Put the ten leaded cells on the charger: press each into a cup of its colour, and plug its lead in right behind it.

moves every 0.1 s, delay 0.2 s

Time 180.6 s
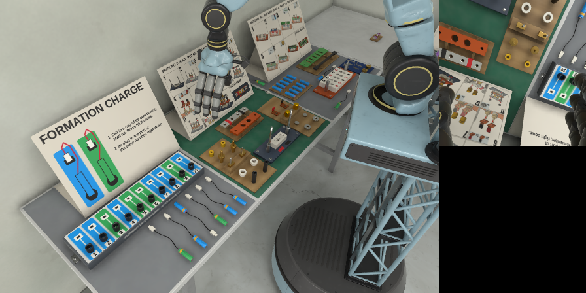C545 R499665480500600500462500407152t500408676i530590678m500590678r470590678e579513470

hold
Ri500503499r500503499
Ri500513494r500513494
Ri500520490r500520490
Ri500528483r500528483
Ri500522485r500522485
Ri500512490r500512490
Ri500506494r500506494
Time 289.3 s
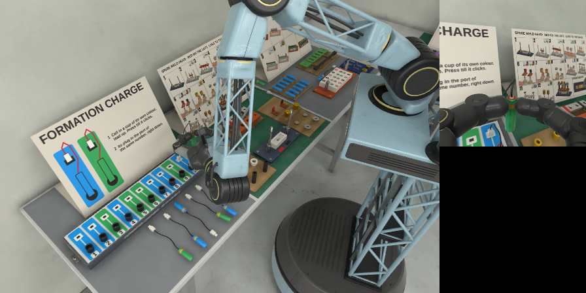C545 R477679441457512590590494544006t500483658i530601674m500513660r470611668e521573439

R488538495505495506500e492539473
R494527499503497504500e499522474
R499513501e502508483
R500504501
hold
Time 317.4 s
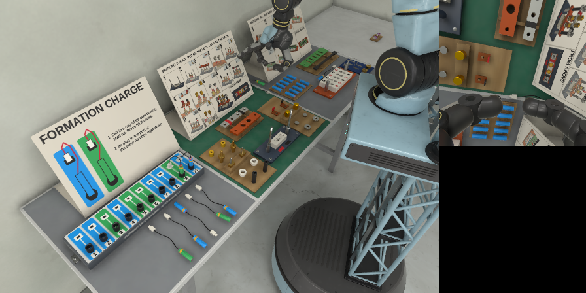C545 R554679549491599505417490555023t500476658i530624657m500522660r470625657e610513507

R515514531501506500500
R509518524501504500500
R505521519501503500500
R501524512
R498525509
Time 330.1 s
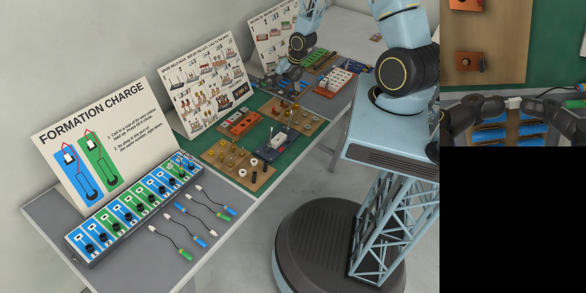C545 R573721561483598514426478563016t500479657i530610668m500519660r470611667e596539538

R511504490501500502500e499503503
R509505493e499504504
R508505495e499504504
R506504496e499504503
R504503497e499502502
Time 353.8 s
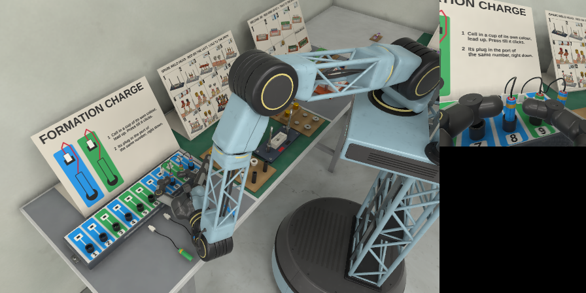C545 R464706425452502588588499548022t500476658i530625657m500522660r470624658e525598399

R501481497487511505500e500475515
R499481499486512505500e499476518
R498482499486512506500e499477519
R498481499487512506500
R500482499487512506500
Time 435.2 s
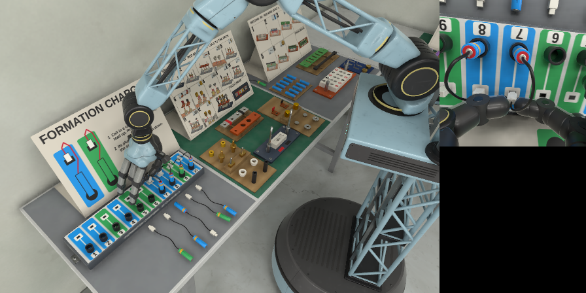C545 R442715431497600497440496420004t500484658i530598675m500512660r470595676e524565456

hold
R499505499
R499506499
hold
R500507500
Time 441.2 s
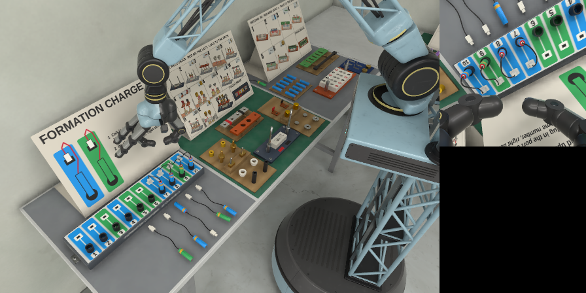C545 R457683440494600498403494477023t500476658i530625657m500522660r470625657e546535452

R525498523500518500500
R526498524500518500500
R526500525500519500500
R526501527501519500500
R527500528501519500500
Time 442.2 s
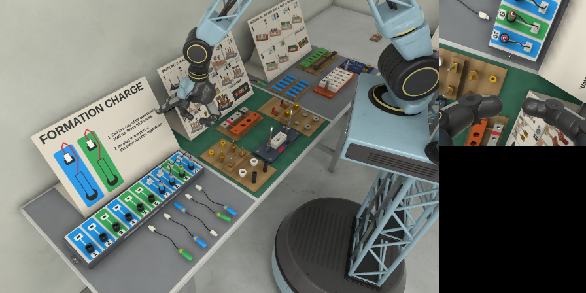C545 R485682469492600504412492546023t500476658i530625657m500522660r470625657e562522454

R529500532501519500500
R530499532501519500500
R529498531501519500500
R527499529501519500500
R525500529501519500500
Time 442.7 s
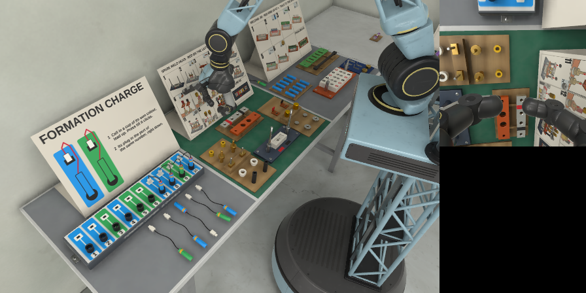C545 R501681485493600507434490574023t500476658i530625657m500522660r470625657e568518456

R525500529501519500500
R526500530501519500500
R525501530501518500500
R523502529501519500500
R522502529501519500500
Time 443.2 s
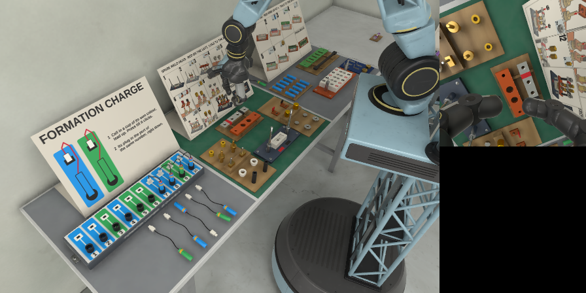C545 R515681501496599510464489593023t500476658i530625657m500522660r470625657e571516459

R522503530502519499500
R522504530502519499500
R521505530501519499500
R522505531501519499500
R522506533501519499500
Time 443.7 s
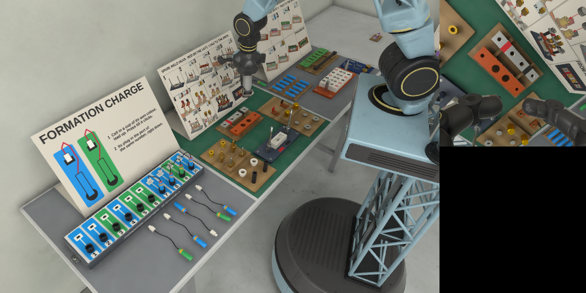C545 R527683517500599512499488599023t500476658i530625657m500522660r470625657e570517462

R521507532502519499500
R521507533502519499500
R520506533501519499500
R520506534501519499500
R519507536501519499500
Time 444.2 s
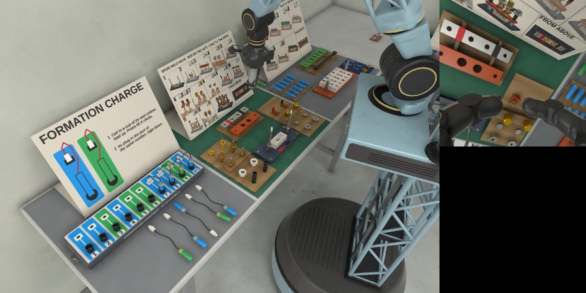C545 R539686534506599513534486593023t500476658i530625657m500522660r470625657e564521469

R520509537501518498500
R522511539501519498500
R523512541501519499500
R522514544501518499500
R521517545501517498500
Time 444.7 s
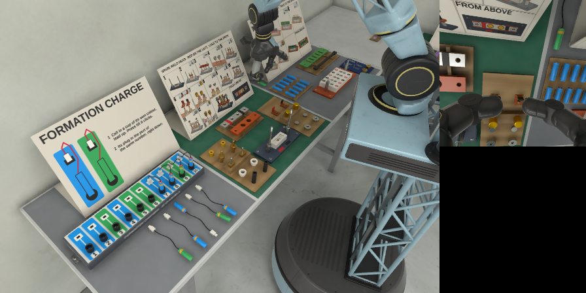C545 R550692554513599510564484575023t500476658i530625657m500522660r470625657e557530481

R518521544501515498500
R513526543500512498500
R508530541500510499500
R500538533501507499500
R495542524501503500500
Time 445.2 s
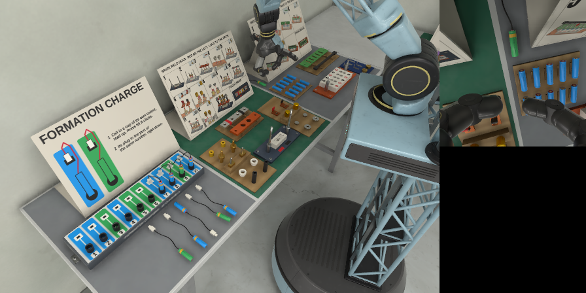C545 R559704578518598506581482556023t500476658i530625657m500522660r470625657e548546501

R494536514
R496525507
R498511502
R499503499
hold
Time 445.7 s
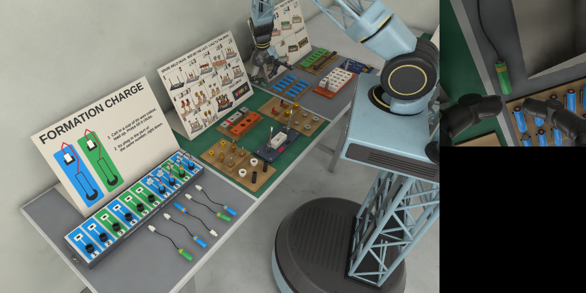C545 R557720585519598506582481554023t500476658i530625657m500522660r470625657e543560511

hold
R499504500t500501500m500498500
R499508501m500499500
R500509502t500502499i500496503m500496498r500496503
R500508502500501500500t500503500i500499500m500498500r500501500
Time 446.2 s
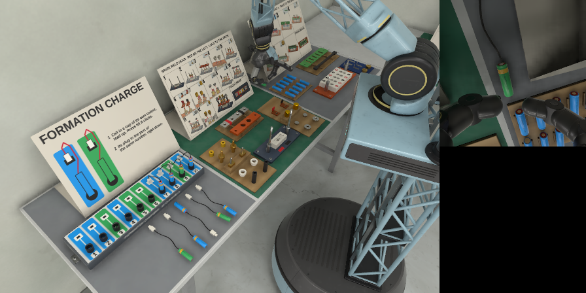C545 R556722585519598506582481554021t500476658i530625657m500521660r470625657e542561512

R500507501t500501499i500499500m500498499r500500501
R500506500t500500501i500503498m500500501r500502498
R500505500t500499500i500502499m500499500
R500505500t500502499i500497503m500497499r500498502
R499505500t500501500i500499501m500499500r500503497
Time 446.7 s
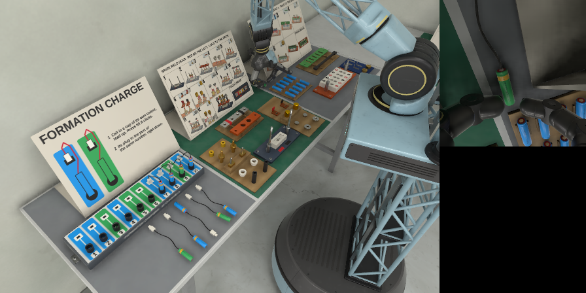C545 R556725586519598506583481553018t500478658i530626656m500519660r470622660e542564514

R499505500i500501499m500501501r500505496
hold
hold
hold
Rt500502500i500502498m500498500
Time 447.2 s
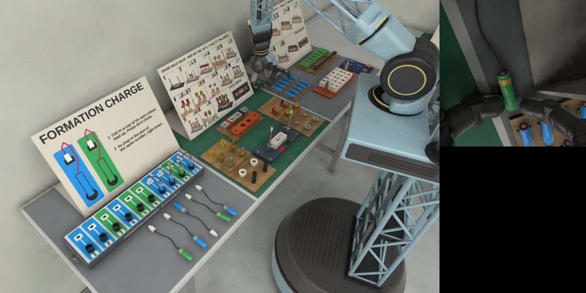C545 R556727586519598506583481553017t500479658i530623659m500518660r470624657e541565514

Rt500505500m500495500
Rm500495500
Rt500504500m500495500
Rt500499500m500499499
Rt500500499i500501499m500497498r500498502
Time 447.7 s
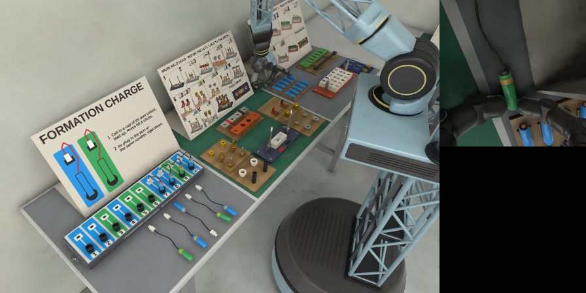C545 R556727586519598506583481553009t500482658i530622659m500515661r470625657e541565514

Rt500501498i500497503m500495497r500493506
Ri500494505m500496498
Rt500503499i500493506r500492506
Ri500493505m500497499r500492506
Ri500495504r500492506
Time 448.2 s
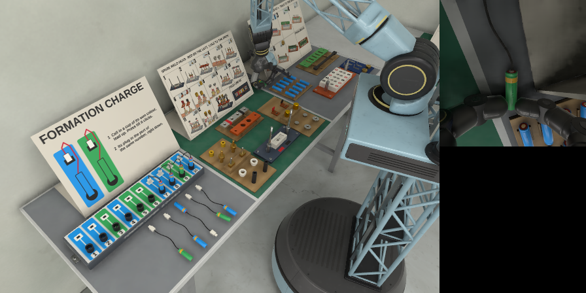C545 R556727586519598506583481553007t500482657i530617664m500512659r470618663e541565514

Ri500497502r500492505
R501499500t500503499m500496499r500492505
R501497500
R501494500r500493504
R500492500
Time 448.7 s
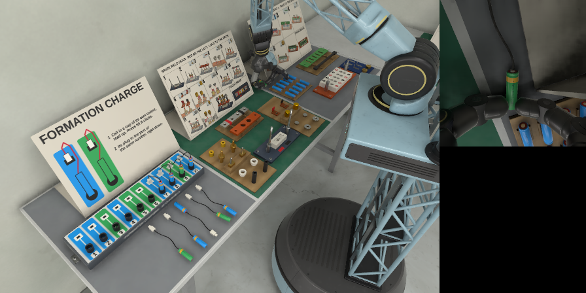C545 R556727586519598506583481553006t500483657i530608670m500513660r470607670e541565514

R500492500
R501492500
R501492500t500504499i500503498r500498501
R501492499
R501492499
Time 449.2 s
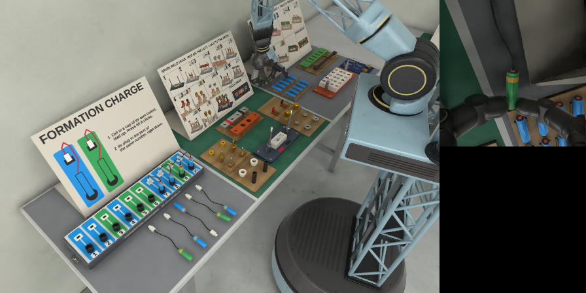C545 R557722586519598506583481553006t500483658i530608671m500513660r470601673e542562512

R501492500
R501494500
R500497499
hold
R500500500
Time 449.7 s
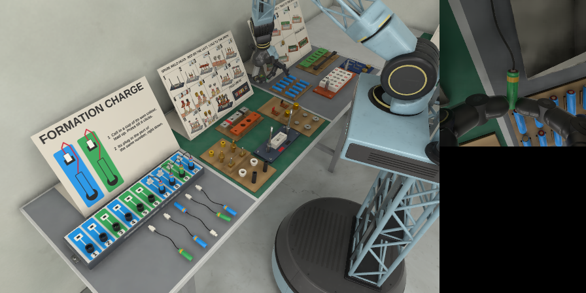C545 R557719585519598506583481553006t500483658i530609669m500513660r470600674e543559511

hold
R501498500
R501494498
R503488497
R505481494
R508475492
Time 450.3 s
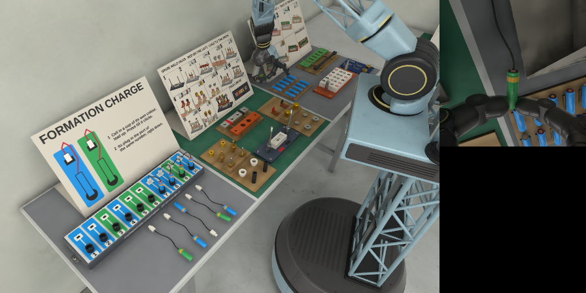C545 R557717585519598506583481553006t500483658i530609669m500513660r470600674e544557510

R510473490
R511473490
R512474490
R512474490
R513474490499501499500
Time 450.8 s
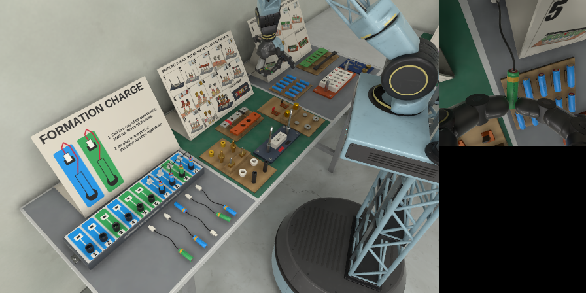C545 R562704580518598506583481553006t500483658i530609669m500513660r470600674e550545502

R516474490499502499500
R516476490499502499500
R518479489499502499500
R520485488499502499500
R523490488498503499500
